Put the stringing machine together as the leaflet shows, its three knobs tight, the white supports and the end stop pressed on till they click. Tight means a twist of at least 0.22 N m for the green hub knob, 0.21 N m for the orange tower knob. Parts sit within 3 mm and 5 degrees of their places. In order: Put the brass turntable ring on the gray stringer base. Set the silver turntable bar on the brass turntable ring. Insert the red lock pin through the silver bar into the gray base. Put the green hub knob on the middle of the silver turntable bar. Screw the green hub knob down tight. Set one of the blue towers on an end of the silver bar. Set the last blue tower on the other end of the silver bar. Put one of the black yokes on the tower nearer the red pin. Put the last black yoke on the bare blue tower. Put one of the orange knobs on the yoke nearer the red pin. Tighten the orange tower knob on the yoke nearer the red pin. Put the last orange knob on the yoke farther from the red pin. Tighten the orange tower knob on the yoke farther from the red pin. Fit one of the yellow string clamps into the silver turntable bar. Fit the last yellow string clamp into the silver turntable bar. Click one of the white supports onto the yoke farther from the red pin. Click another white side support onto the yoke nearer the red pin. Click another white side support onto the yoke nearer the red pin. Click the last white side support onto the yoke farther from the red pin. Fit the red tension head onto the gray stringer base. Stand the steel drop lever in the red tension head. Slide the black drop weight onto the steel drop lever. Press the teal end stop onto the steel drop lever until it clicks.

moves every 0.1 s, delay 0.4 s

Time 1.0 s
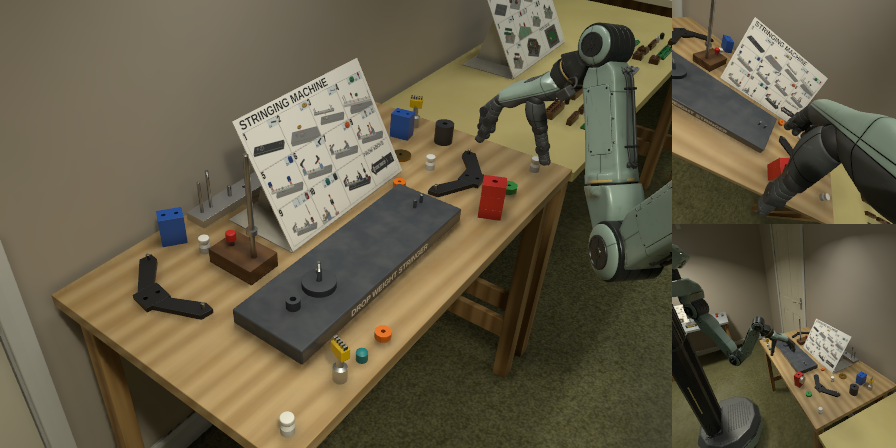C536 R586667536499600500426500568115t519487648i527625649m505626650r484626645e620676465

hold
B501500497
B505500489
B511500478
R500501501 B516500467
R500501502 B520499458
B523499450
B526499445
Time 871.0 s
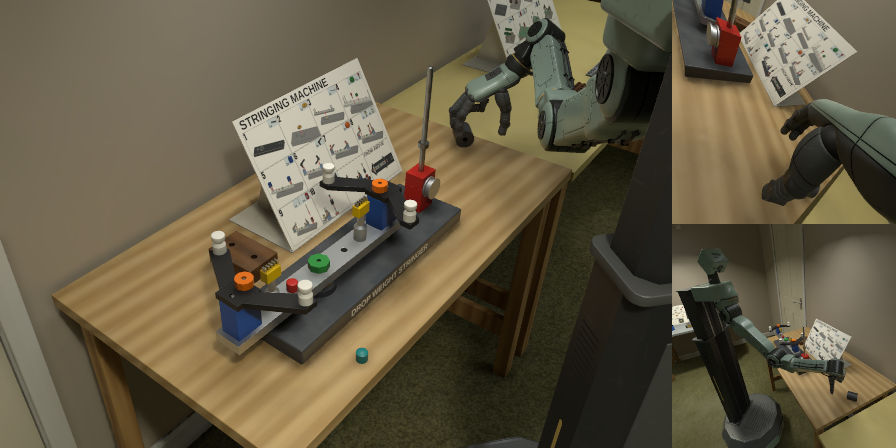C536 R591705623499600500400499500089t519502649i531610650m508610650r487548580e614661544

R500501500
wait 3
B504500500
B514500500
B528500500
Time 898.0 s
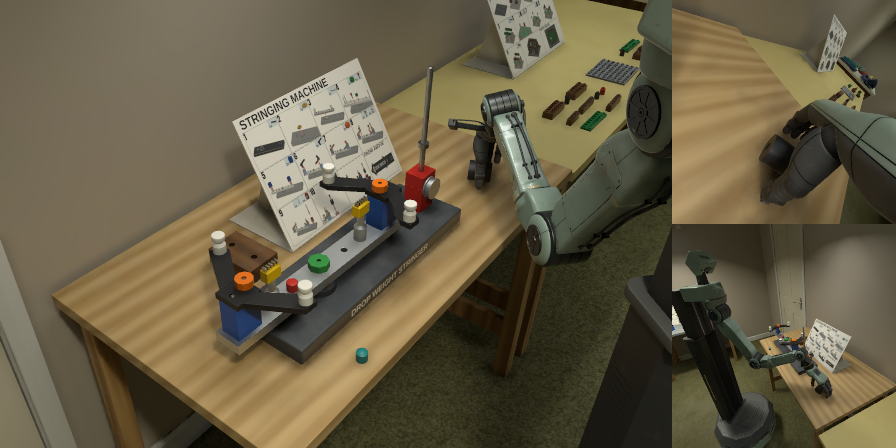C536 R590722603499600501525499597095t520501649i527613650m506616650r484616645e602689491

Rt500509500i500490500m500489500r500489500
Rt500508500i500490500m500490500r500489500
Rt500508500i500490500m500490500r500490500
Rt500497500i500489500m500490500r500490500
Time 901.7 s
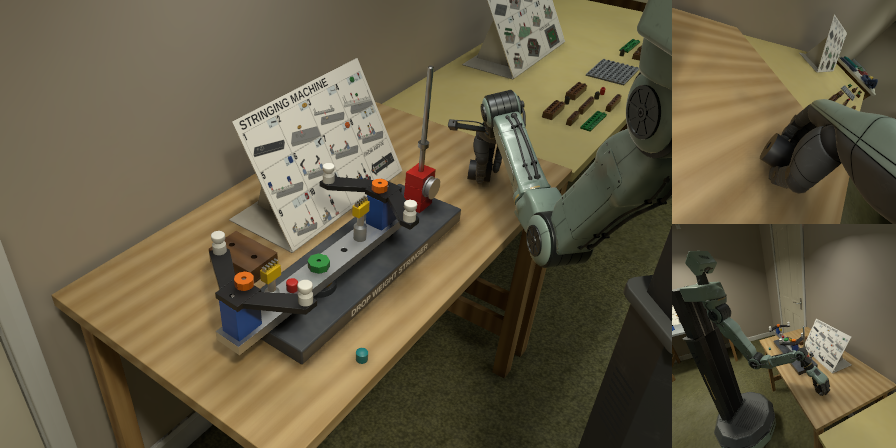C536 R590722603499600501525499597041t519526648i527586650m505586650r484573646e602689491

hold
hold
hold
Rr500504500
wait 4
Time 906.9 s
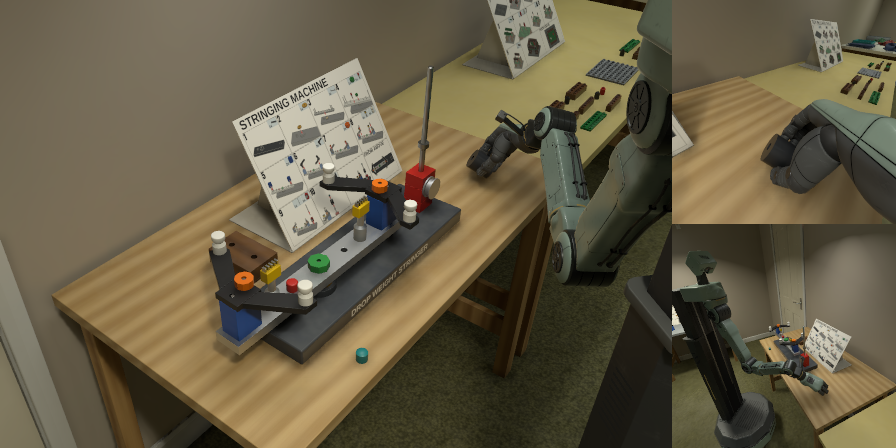C536 R590717603449585513525500597041t517526648i527586650m505587650r484573645e612694482

R500497500500500501500
hold
hold
hold
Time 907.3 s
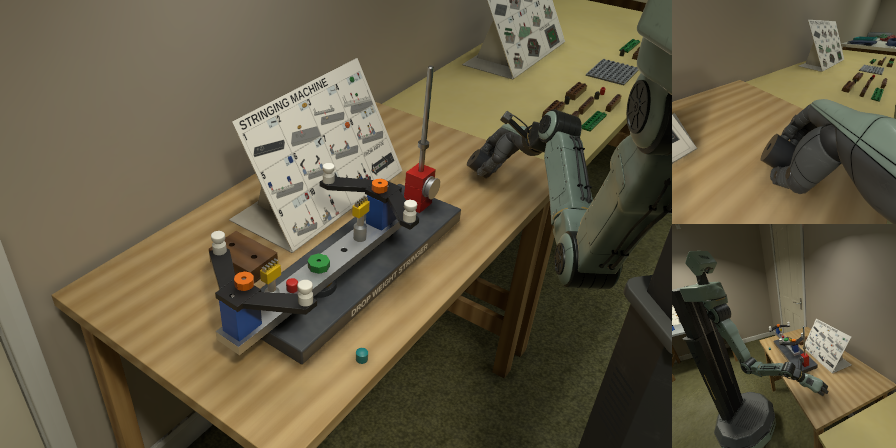C536 R590717603445582514525500597041t517526648i527586650m505587650r484573645e613694481

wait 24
R501497499
R501497499501500502500
hold
R501498499501500503500
R501497499501500504500
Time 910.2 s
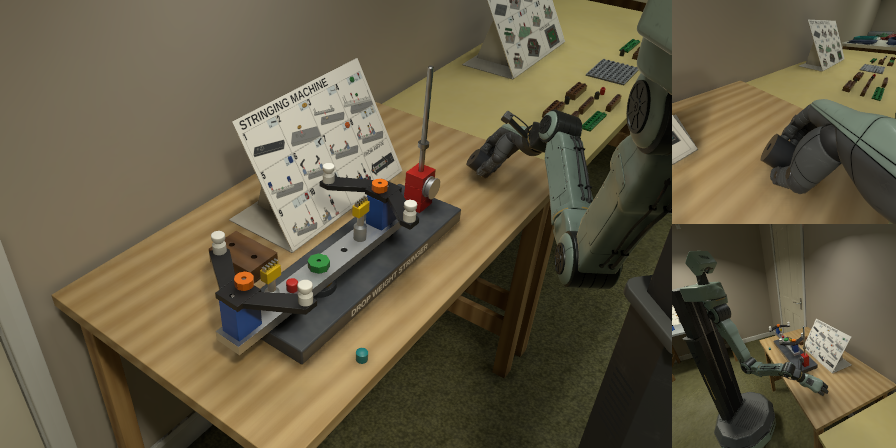C536 R590717603444582514525500597041t517526648i527586650m505587650r484573645e613694481

R502497499501500504500
R502497499501500504500
R501498499501500504500
R501498499501500504500
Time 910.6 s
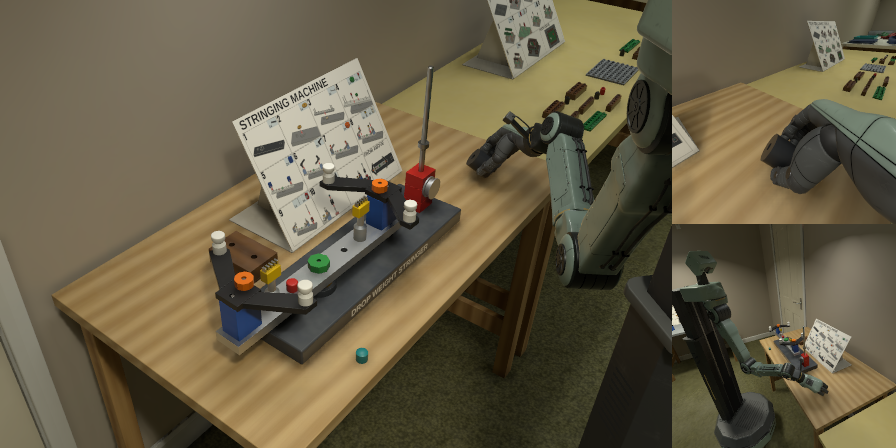C536 R590717603441579515525500597041t517526648i527586650m505587650r484573645e614695480

R501497500501500504500
R501497500501500504500
R501498499501501504500
R501498499501501504500
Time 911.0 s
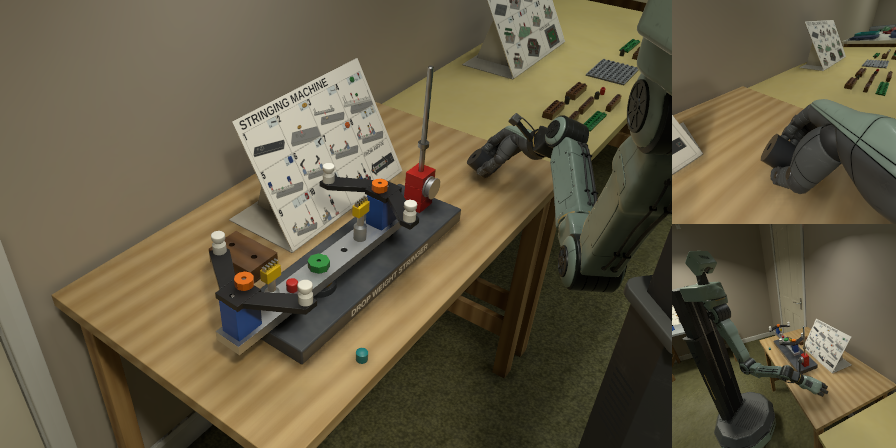C536 R590717603437576516525500597041t517526648i527586650m505587650r484573645e614695480

R501498499501500504500
R501498499501500504500
R501498499501500504500
R502498499502500503500
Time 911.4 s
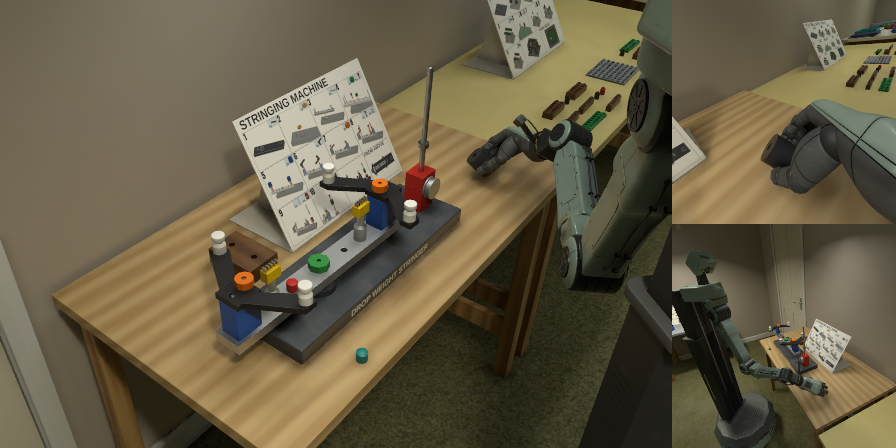C536 R590717603432572517525500597041t516527648i527586650m505587650r484573645e615695479

R501498499501500503500
R501498499500500503500
hold
hold
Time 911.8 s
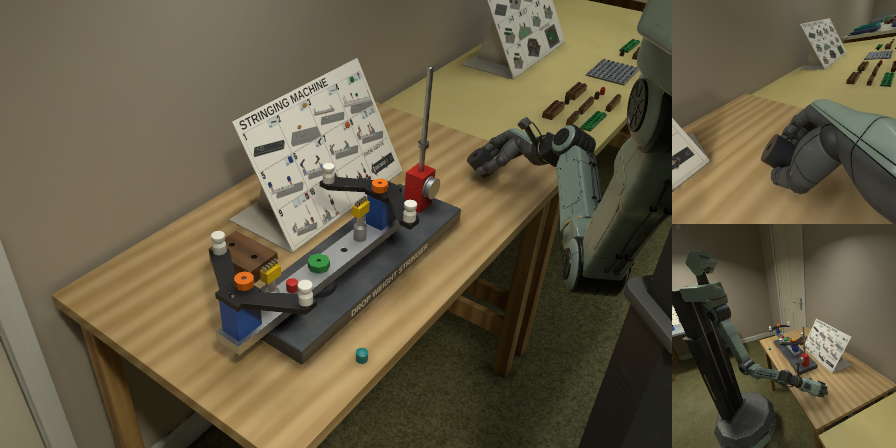C536 R590717603428567518525501597041t516527648i527586650m505587650r484573645e615695478

R500497500501500500500
hold
R500498499
hold
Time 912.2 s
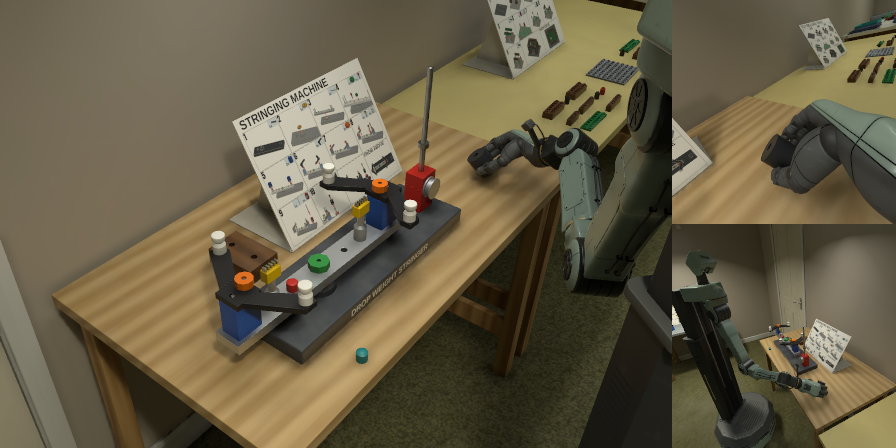C536 R591717603426564519525501597041t516527648i527586650m505587650r484573645e616696478

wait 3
R501497500500500501500
hold
R501497499500500501500
R500497499501500502500
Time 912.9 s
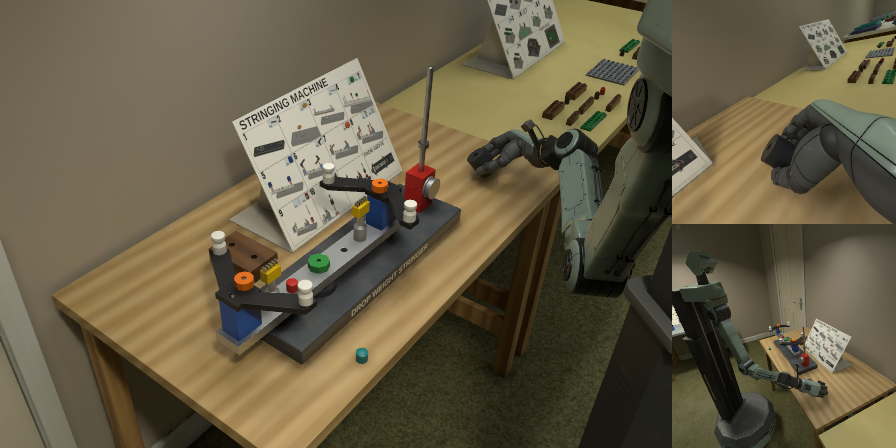C536 R590717603426564519525500597041t516527648i527586650m505587650r484573645e616696478

R501497499501500503500
R501498499501500504500
R501498499501500504500
R501498499501500504500
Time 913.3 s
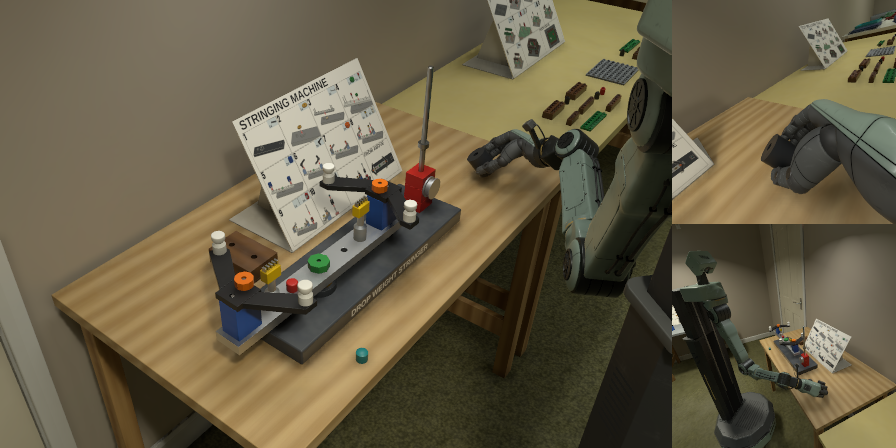C536 R590716603424562520525500597041t516527648i527586650m505587650r484573645e616696478

R501497500501500504500
R501497499502500505500
R502497499502500505500
R502498499501500504500
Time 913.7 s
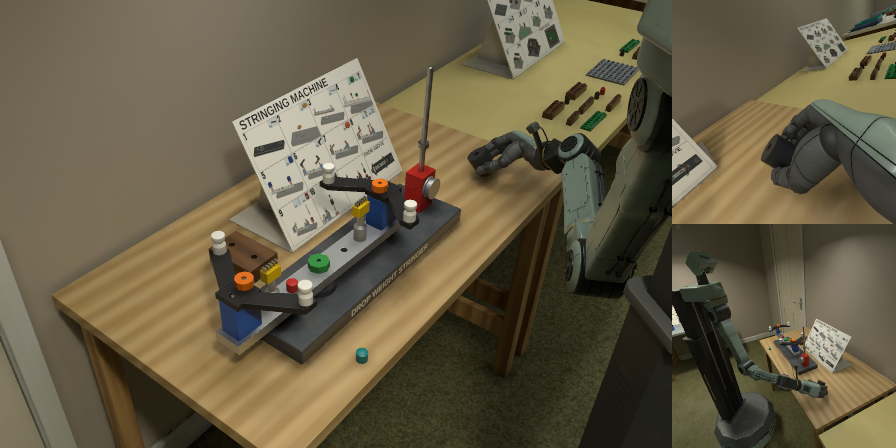C536 R590716603421558520525501597041t516527648i527586650m505587650r484573645e616696477

R501498499501500504500
R500498499501500504500
R500498499501500504500
R501497499501500504500
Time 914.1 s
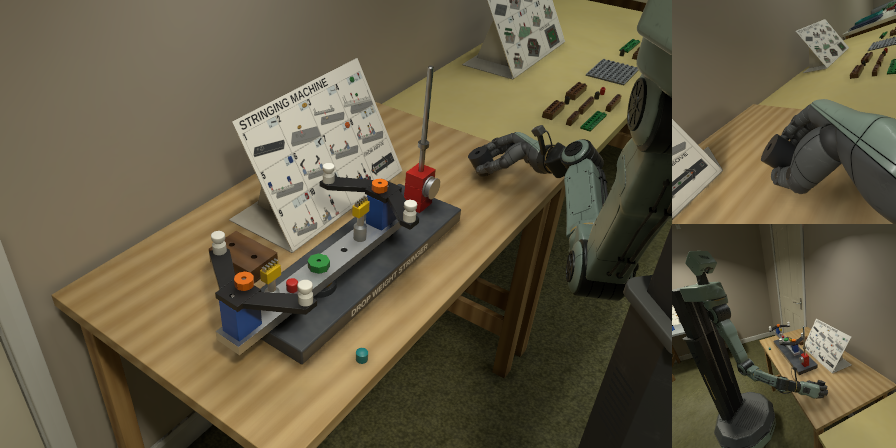C536 R591716603417552521525500597041t516527648i527586650m505587650r484573645e617696477

R501497499501500504500
R501498499501500504500
R501498500501500505500
R501498500501500505500
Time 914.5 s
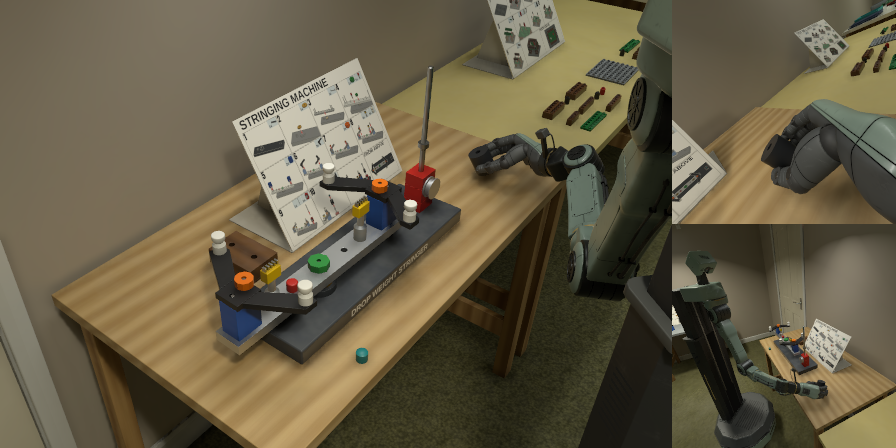C536 R591715603414546522525501597041t516527648i527586650m505587650r484573645e617696476

R501498500501500504500
R501497499501501503500
R500497499501500503500
R500498499501500503500
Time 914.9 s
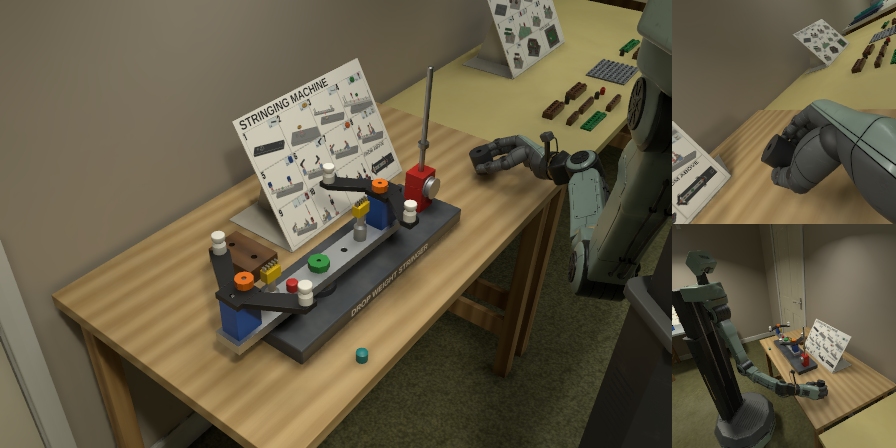C536 R591715603411540522525501597041t515527648i527586650m505587650r484573645e618696476

R500499500501500502500
hold
hold
hold
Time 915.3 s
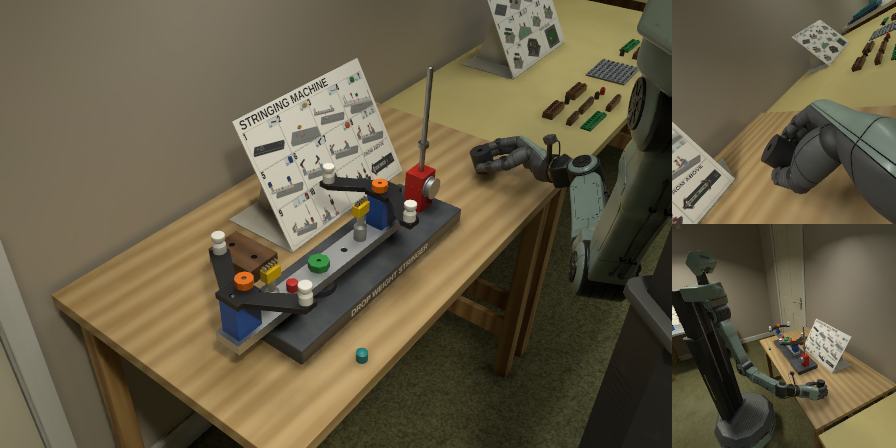C536 R591715603409536523525501597040t515527648i527586650m505587650r484573645e618696476

hold
R501498499
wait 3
R500498499500500501500
R500497499
R500497499501500502500
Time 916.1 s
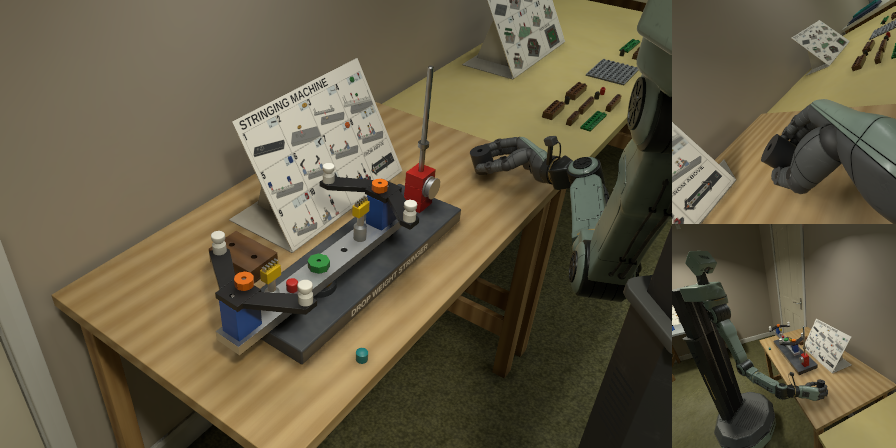C536 R591715603409534523525501597040t515527648i527586650m505587650r484573645e618696476

R500496499501500502500
R501495499501500503500
R501494500501500504500
R501495500501500504500
R500495500501500505500
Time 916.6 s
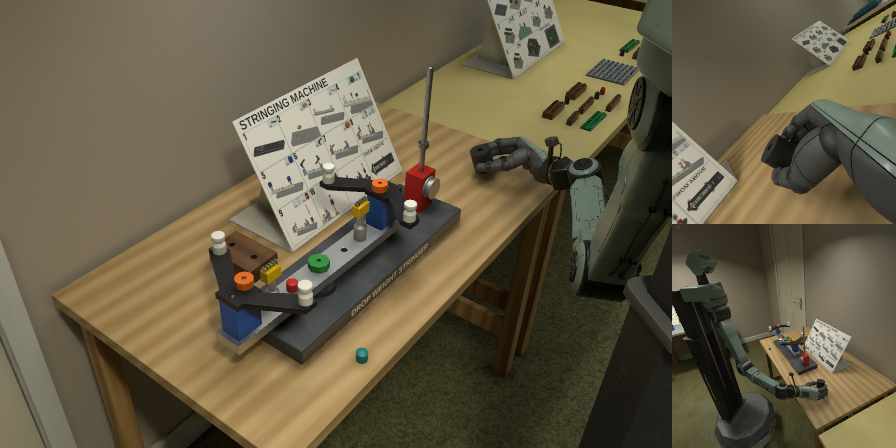C536 R590714603408532524525500597040t515527648i527586650m505587650r484573645e618696476

R500494500501500505500
R501493499501500504500
R501493499501499504500
R500494499500499504500
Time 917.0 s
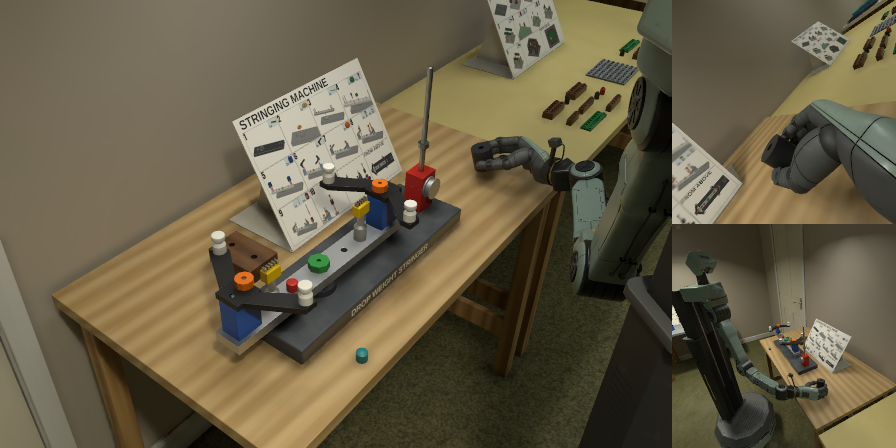C536 R591713603407526524525501597040t515527648i527586650m505587650r484573645e618696476

R499494500500499504500
R499493499500499505500
R500492499500499505500
R500493499500498504500
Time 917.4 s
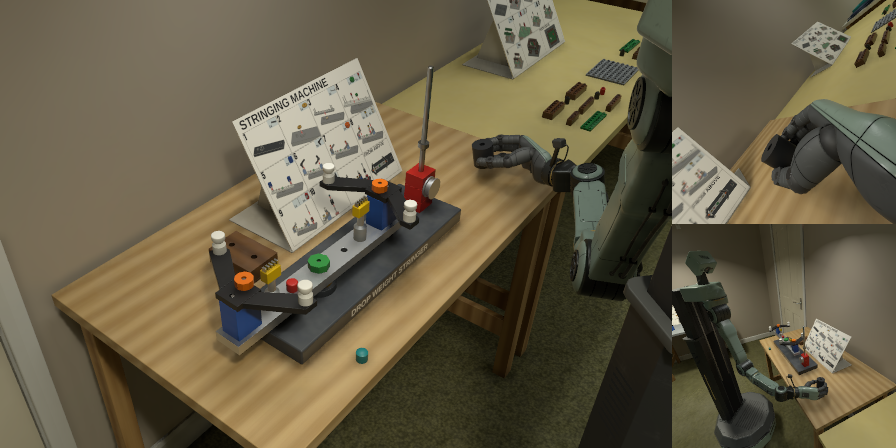C536 R591710603405520523524501597040t515527648i527585650m505587650r484573645e619696476

R500493499500498504500
R499493499500499504500
R499493499500499504500
R499492500500498504500
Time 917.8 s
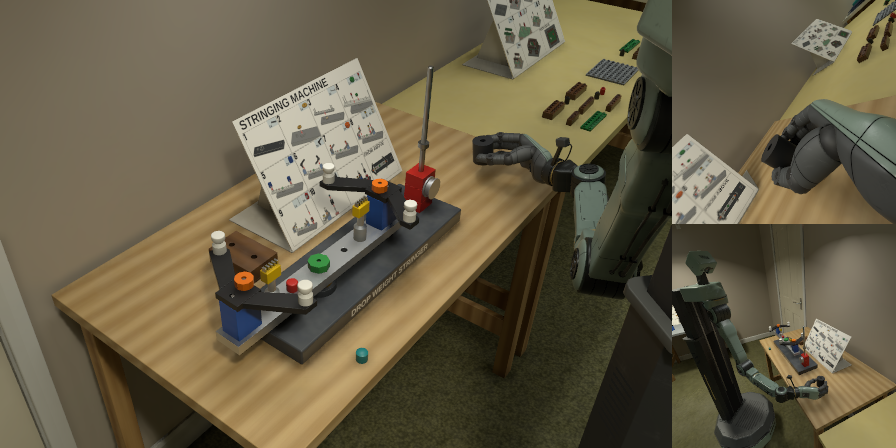C536 R590708603403513522522503597040t515527648i527585650m505587650r484573645e619696477

R500492500500498504500
R500493500500499504500
R499494499500499504500
R499494499500499503500
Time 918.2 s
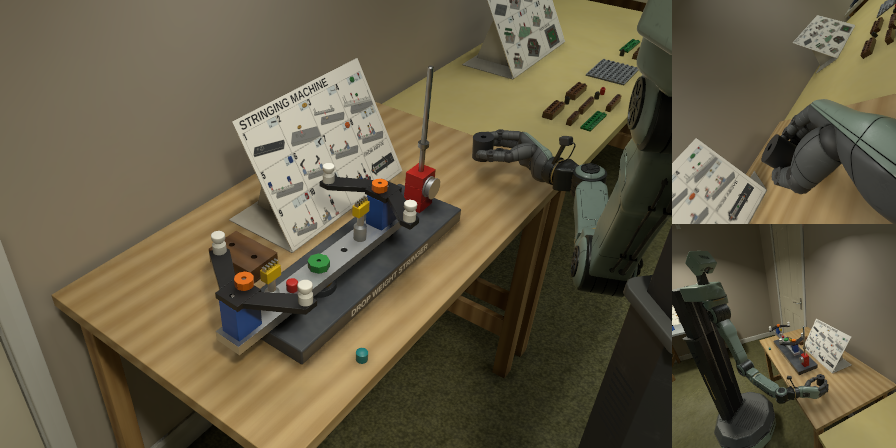C536 R590705603402506519519505598040t515527648i527585650m505587650r484573645e620695479

hold
R500497499500500501500
hold
hold
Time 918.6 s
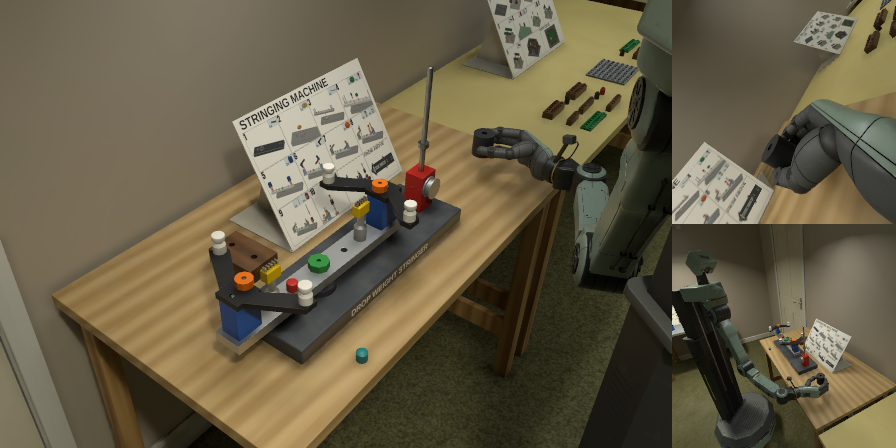C536 R589703602402501517517506598040t515527648i527585650m505587650r484573645e620695480

hold
R500498500
hold
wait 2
R500497499
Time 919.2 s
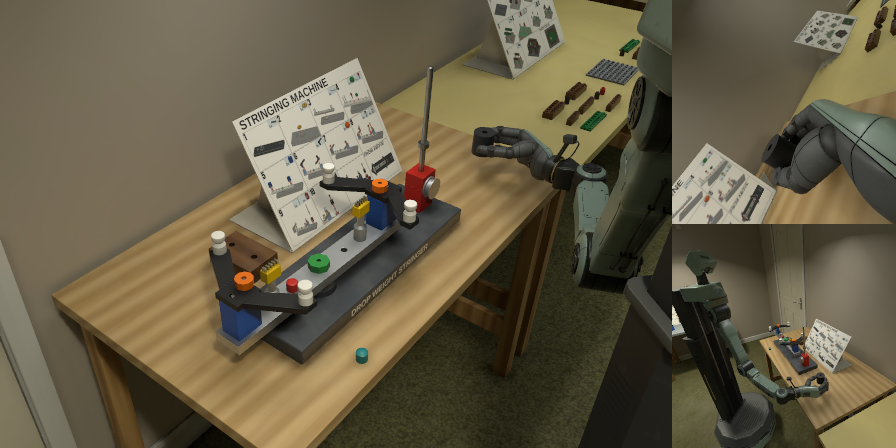C536 R589702603402500517517506598040t515527648i527585650m505587650r484573645e620694480

R500496499500499500500
R499495499
R499493499500499500500
R498491498
R498489497500499500500
R497489497500498500500
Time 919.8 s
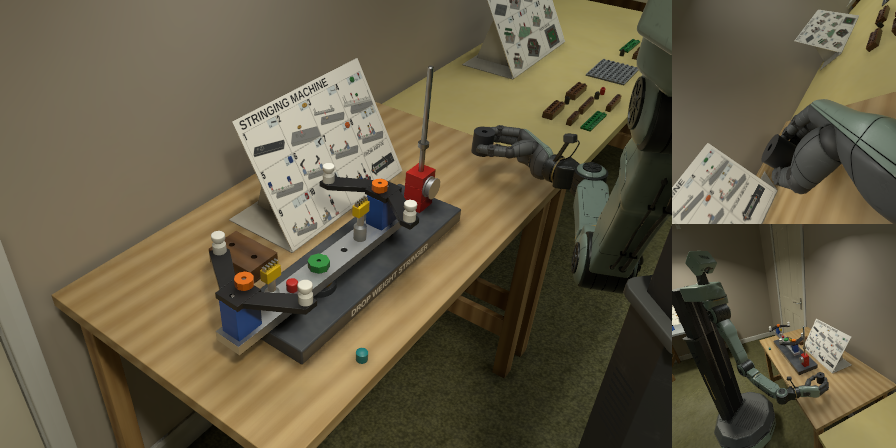C536 R589702602401500516516506598040t515527648i527585650m505587650r484573645e620694480

R498488497500498500500
R498489497500498500500
R499489497500498500500
R499488498500498500500
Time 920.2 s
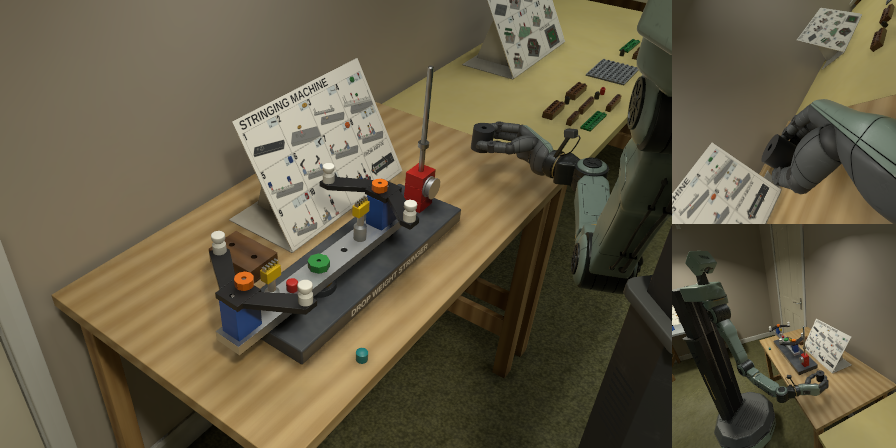C536 R588698602401500515515507599040t514527648i527585650m505587650r484573645e620695480

R498488498
R498489498500498500500
R498489498500498500500
R499488499
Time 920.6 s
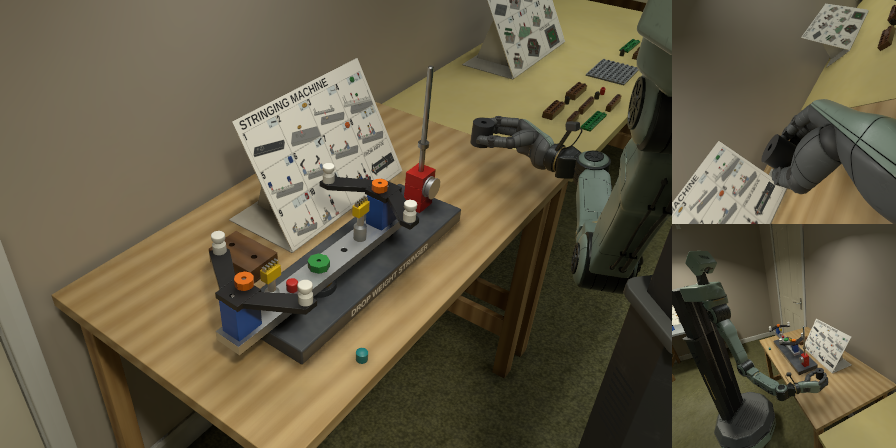C536 R587694600401500512512507599040t514527648i527585650m505587650r484573645e620694480

R498489498500498500500
R497490497
R498489497500498500500
R498489497500498500500
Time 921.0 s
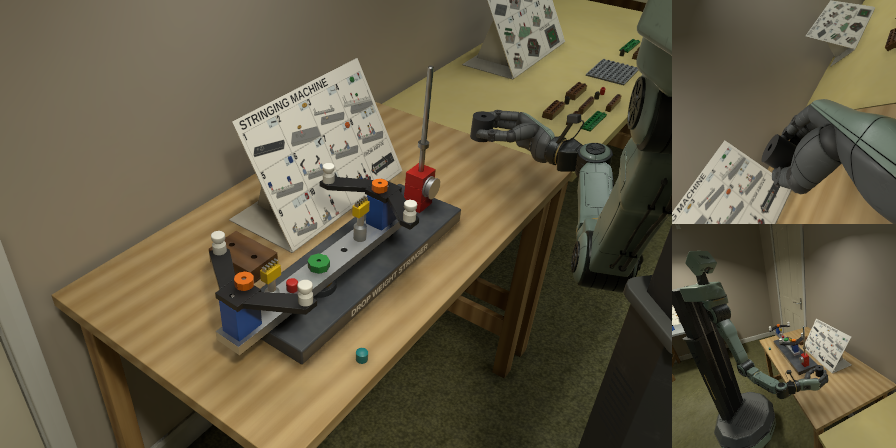C536 R587690600400500510510507599040t514527648i527585650m505587650r484574645e620694480

R498488497
R498489497500498500500
R498489498
R498488499500498500500
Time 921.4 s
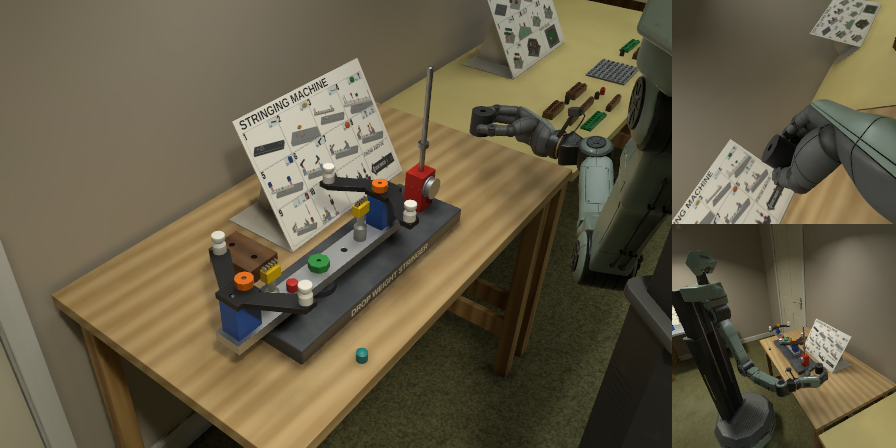C536 R586686599400501507507507599040t514527648i527585650m505587650r484574645e620694481

R498488498500498500500
R498488498501498500500
R498488499
R498488499500498500500
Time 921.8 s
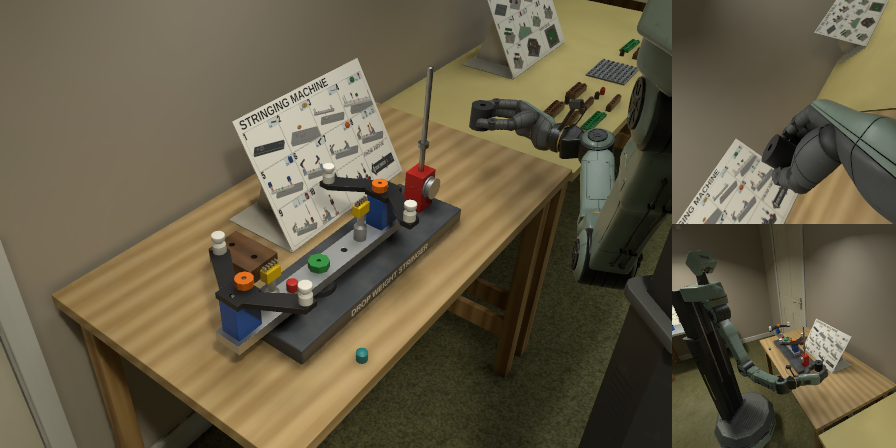C536 R584681598400501504504508600040t514527648i527585650m505587650r484574645e620694482

R498489498
R498489497500498500500
R497489497
R497488498500499500500
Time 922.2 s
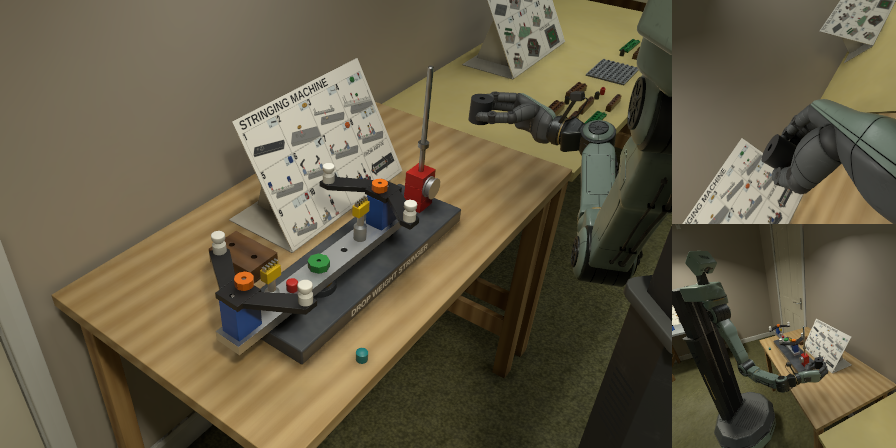C536 R584677597400501502502507600040t514527648i527585650m505587650r484574645e620693483

R498489498500498500500
R498489498500498500500
R499489497500498500500
R498490497
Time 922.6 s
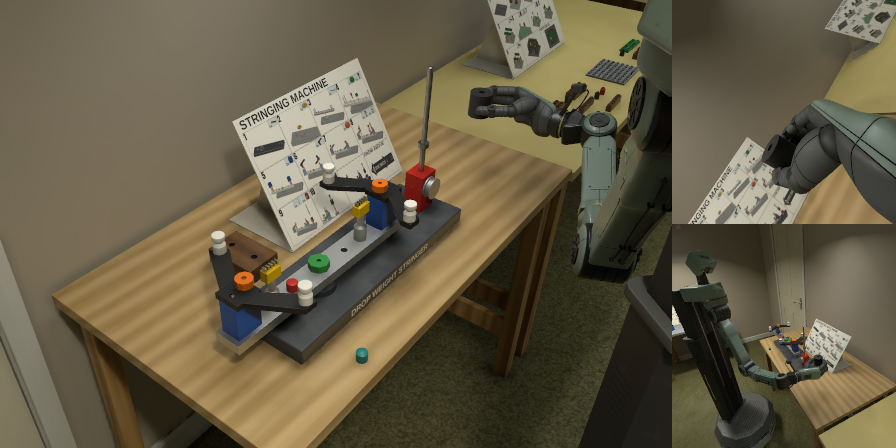C536 R582673597400501500500507600040t514527648i527585650m505587650r484574645e621693484

R498492498500499500500
R499494499
R500495500
hold
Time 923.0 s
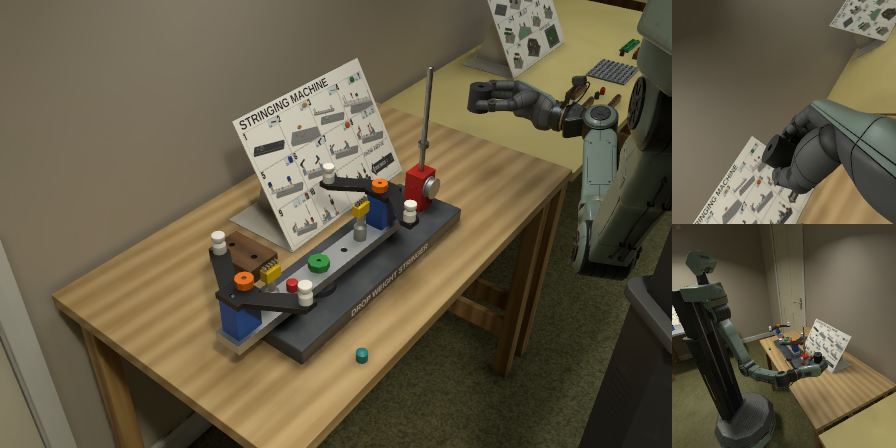C536 R582669596400501497497508600040t514527648i527585650m505587650r484574645e621692485

hold
hold
R499498499
R499497498
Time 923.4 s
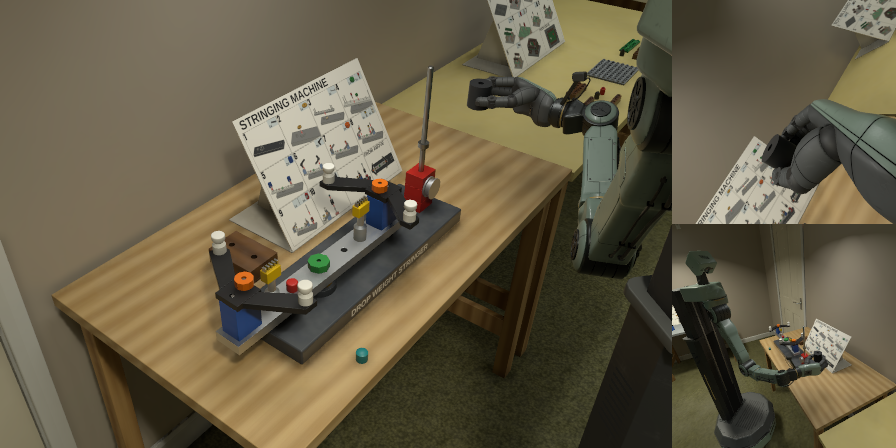C536 R581668595400501496496508600040t514527648i527585650m505587650r484574645e621692486

R500495498500499500500
R500493498
R499490498500499500500
R498489497500498500500
R497489497
R497489497501498500500
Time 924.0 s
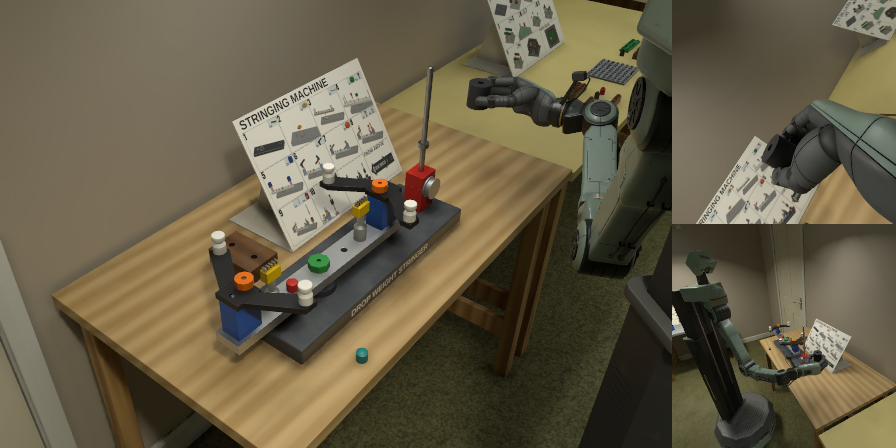C536 R581667595400501496496508600040t514527648i527585650m505587650r484574645e621692486

R497489497
R498488497500498500500
R498488497
R498489498500498500500
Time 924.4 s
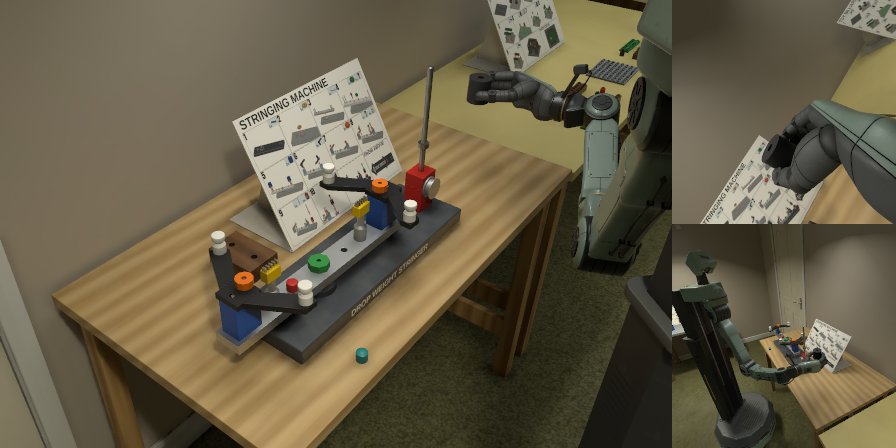C536 R580664594400501494494508599040t514527648i527585650m505587650r484574645e621691487

R497489498
R498488497500498500500
R498489497
R499489498500498500500
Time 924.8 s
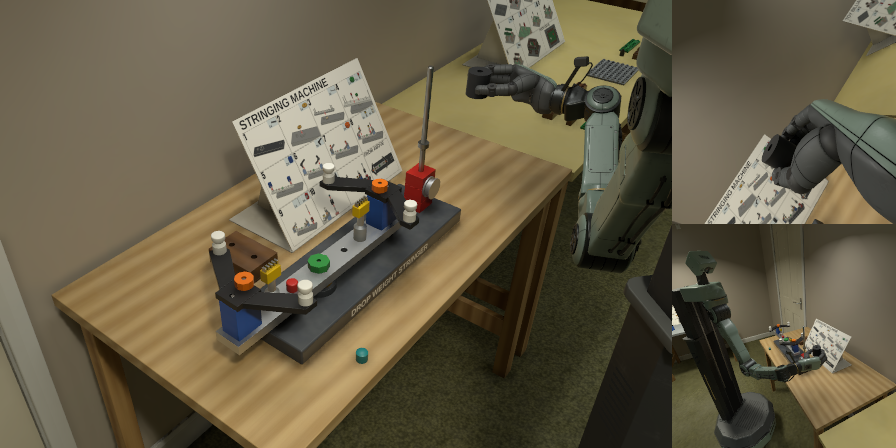C536 R579659593400501491491508599040t514527648i527585650m505587650r484574645e621690489

R498489498
R498488498500498500500
R498489497
R499488497501499500500
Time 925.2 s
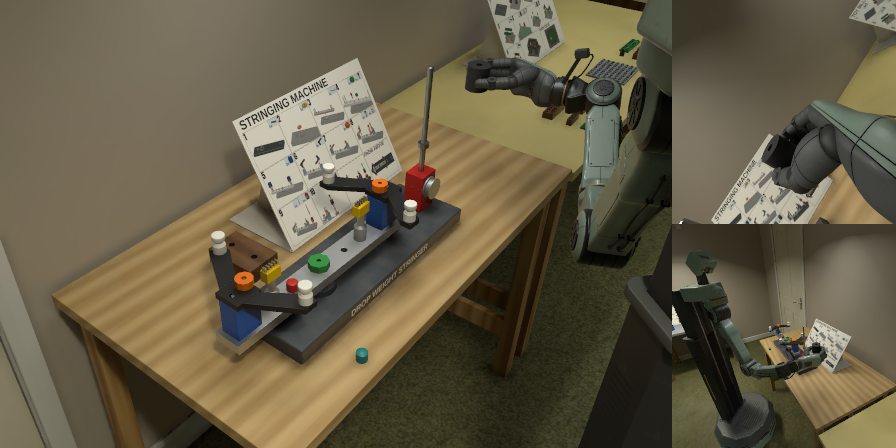C536 R578655592401501488489508599040t514527648i527585650m505587650r484574645e621689490

R498488496500498500500
R498488496500498500500
R498489497500498499500
R498489498
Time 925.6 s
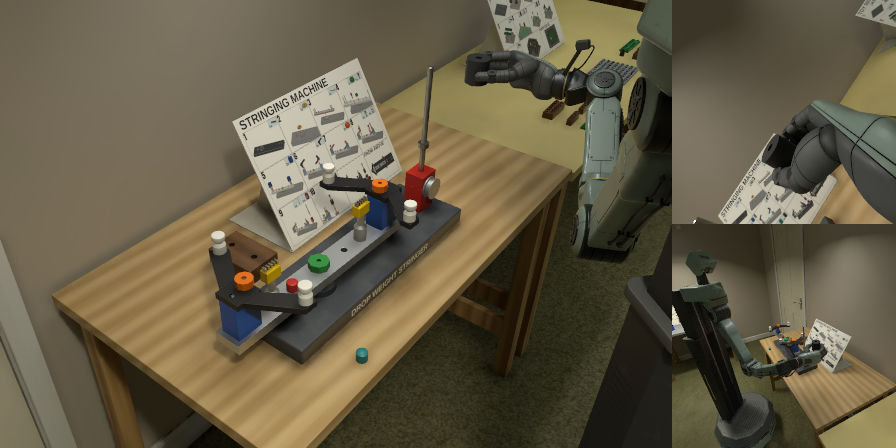C536 R577651591401501486486508599040t514527648i527585650m505587650r484574645e622688493

R498489498500498500500
R497489497
R496489497501498500500
R496489496
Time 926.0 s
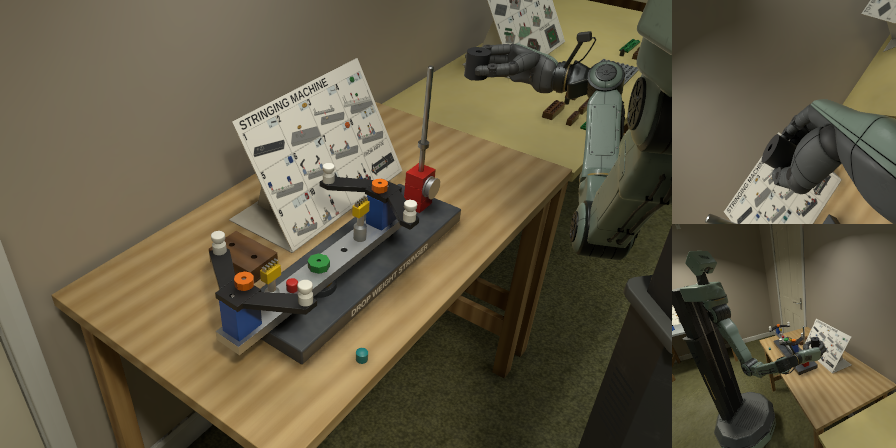C536 R576646590402502483483508598040t514527648i527585650m505587650r484574645e622686495

R496489496500499500500
R496490495500498500500
R496491495
R496491495500498500500
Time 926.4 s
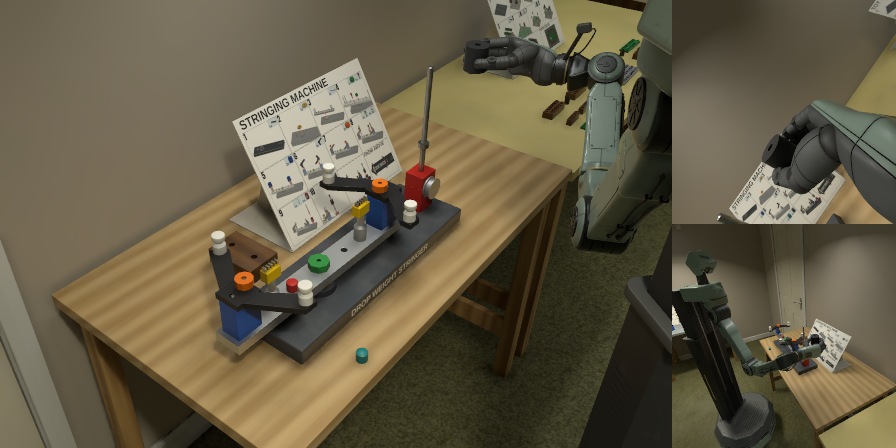C536 R575642589402502480480508598040t514527648i527585650m505587650r484574645e622685497

R496490495
R495491494500498500500
R495492494
R495492495500499501500
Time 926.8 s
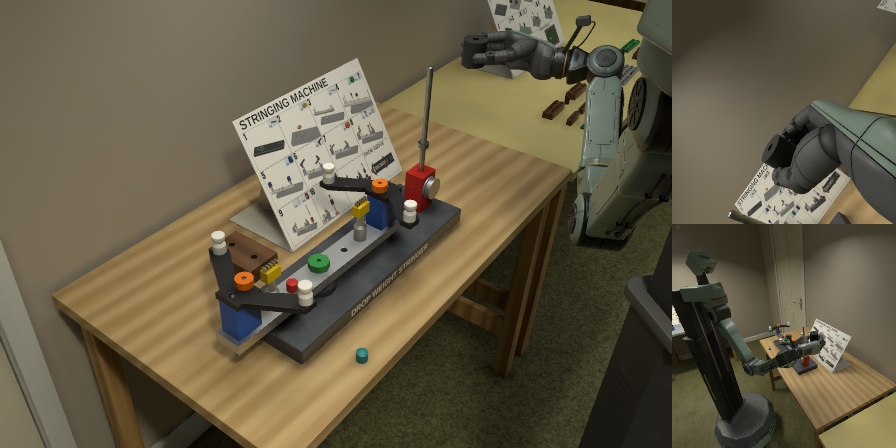C536 R573639587402502478478508597040t514527648i527585650m505587650r484574645e621685498

R495492495500498500500
R495492494500498500500
R495491494
R495492493500499500500
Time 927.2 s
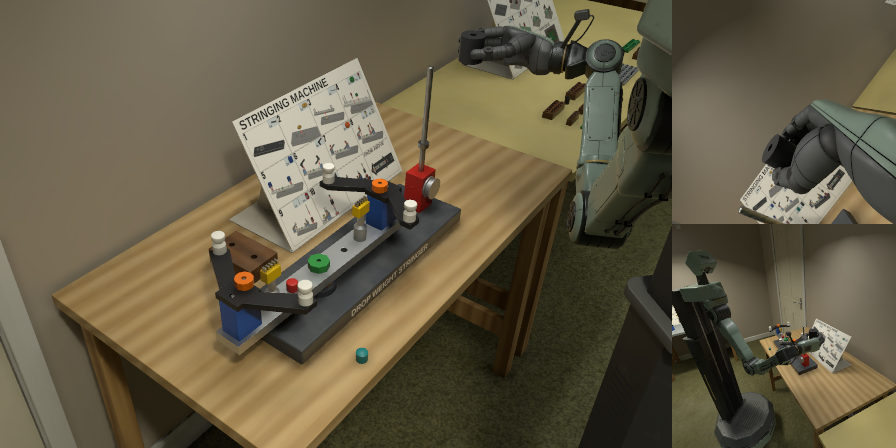C536 R571636585403502476476508597040t514527648i527585650m505587650r484574645e621684498

R495492493500498500500
R495492494500498500500
R494492494500498500500
R494492494501498500500
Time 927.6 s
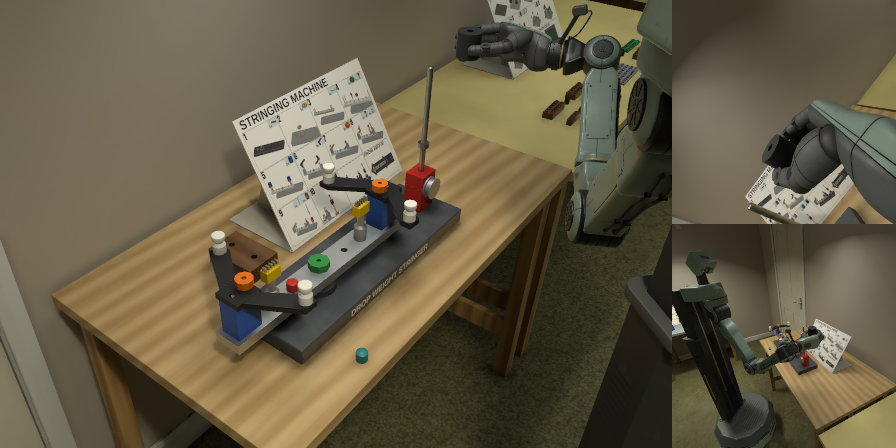C536 R568633582403502474474508596040t514527648i527585650m505587650r484574645e620684499

R495492494
R495492494500499500500
R496493495
R497494496500499500500
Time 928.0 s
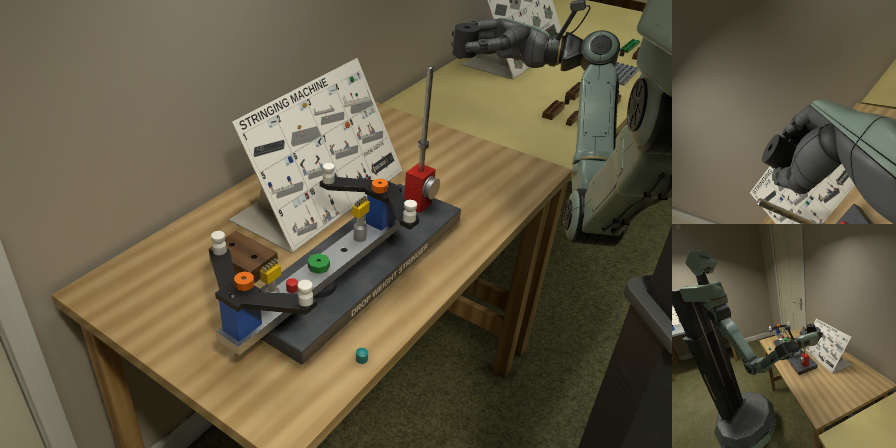C536 R566631580404502471472508596040t514527648i527585650m505587650r484574645e619684500

R498496498
R498497498500499500500
hold
R500498499
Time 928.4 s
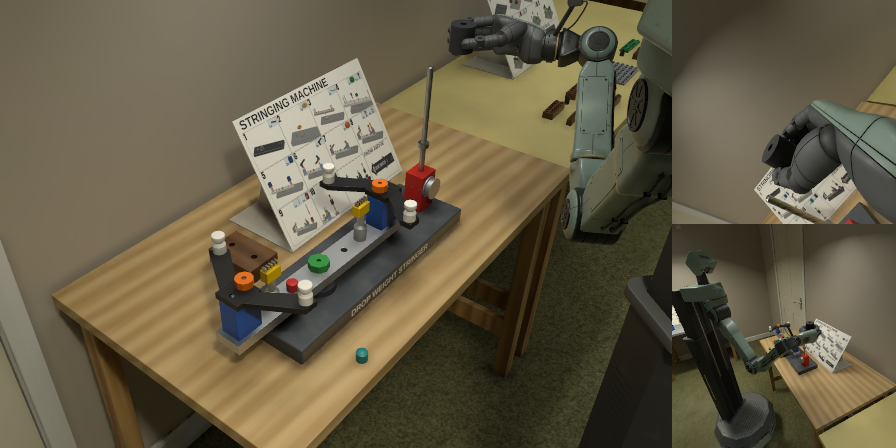C536 R564628578405502470470508595040t514527648i527585650m505587650r484574645e619684500

hold
hold
R500498499
R499498498
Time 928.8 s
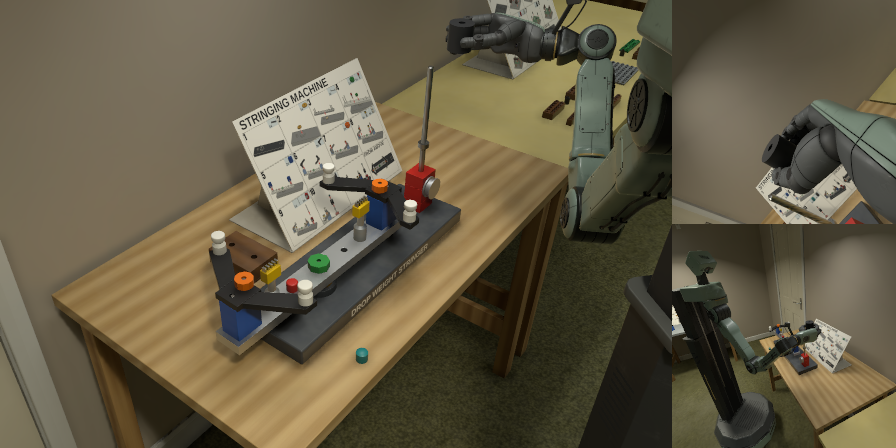C536 R563627577405502469469508595040t514527648i527585650m505587650r484574645e618683500

R498498497
R497499495
R496499494
R494498494
R494498493
R494499492
R494499493
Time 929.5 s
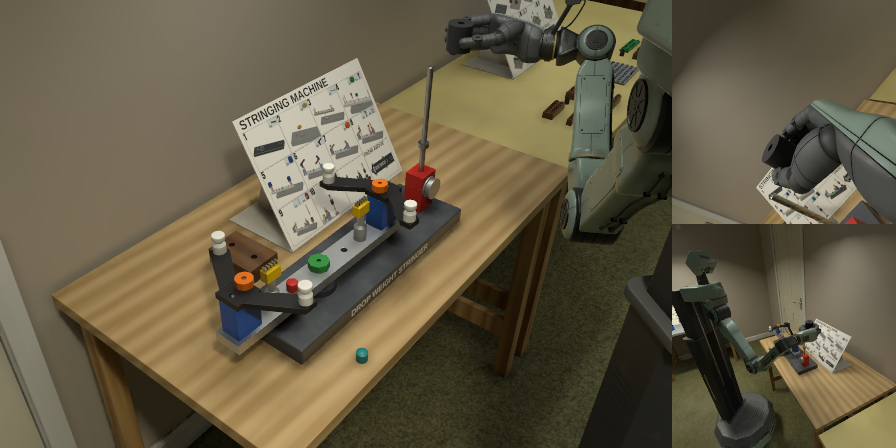C536 R562627576405502469469508595040t514527648i527585650m505587650r484574645e618684500

R495498494
R495498494
R494499493
R494499493
